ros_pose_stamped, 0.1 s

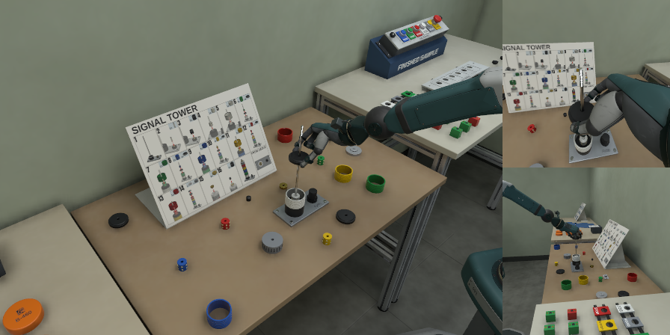R 453 -414 207, 64 0 -77, -1 -100 0, 33, tips 15 14 124, 15 78 126, 6 45 63. Base. Camera 769 405 827, -17 -78 -61, -98 22 1
pose: {position: {x: 0.4530, y: -0.4136, z: 0.2072}, orientation: {x: 0.940, y: -0.005, z: 0.341, w: 0.001}}
gripper: {position: 0.0328}
thumb: {thumb_x: 0.0146, thumb_y: 0.0136, thumb_z: 0.1244}
index: {index_x: 0.0148, index_y: 0.0780, index_z: 0.1255}
middle: {middle_x: 0.0062, middle_y: 0.0447, middle_z: 0.0626}
base: {forward: 0.0000, left: 0.0000, turn_left: 0.000}

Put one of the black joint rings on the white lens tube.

pose: {position: {x: 0.4523, y: -0.4125, z: 0.1562}, orientation: {x: 0.940, y: -0.006, z: 0.342, w: 0.001}}
gripper: {position: 0.0175}
thumb: {thumb_x: 0.0154, thumb_y: 0.0293, thumb_z: 0.1225}
index: {index_x: 0.0163, index_y: 0.0623, index_z: 0.1233}
middle: {middle_x: 0.0062, middle_y: 0.0442, middle_z: 0.0628}
